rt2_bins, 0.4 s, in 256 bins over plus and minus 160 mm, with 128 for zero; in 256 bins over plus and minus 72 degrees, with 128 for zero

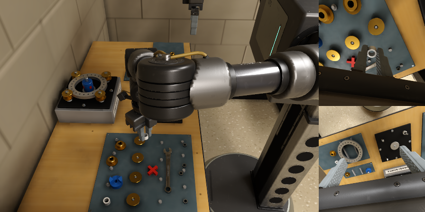R 358 -146 314, 0 0 -100, 0 100 0, 110. L 499 203 77, 0 1 -100, -68 -73 0, 19. Base. Camera 399 752 727, 7 -73 -68, -100 -10 0

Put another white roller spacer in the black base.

0 128 128 128 128 128 128 0 141 69 131 128 128 126 255 128 128 128
